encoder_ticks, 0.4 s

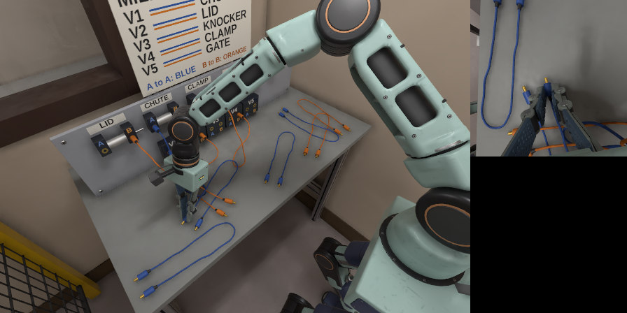R joints 17 52 49 96 -31 46 -58, 522 220 827, -4 25 -97, 99 14 0, 12. Torso joints 303. Camera 179 384 1420, 46 -51 -72, -77 -64 -4
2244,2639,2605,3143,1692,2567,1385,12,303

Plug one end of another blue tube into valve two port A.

2260,2612,2623,3154,1708,2583,1381,0,303
